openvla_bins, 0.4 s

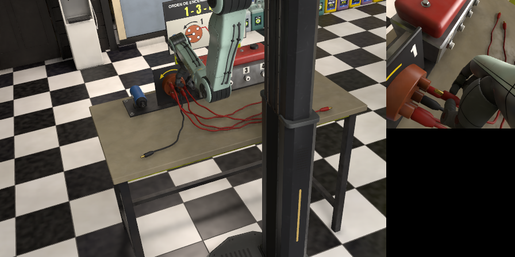R -43 -186 2011, -37 76 53, 89 12 45, 3, tips 23 41 128, 24 71 130, 8 54 76, -13 52 67. Base. Camera 1074, -9 -83 -55

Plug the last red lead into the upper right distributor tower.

128 126 132 128 128 128 0 128 128 128 128 128 128 128 128 128 128 128 128 128 128 128
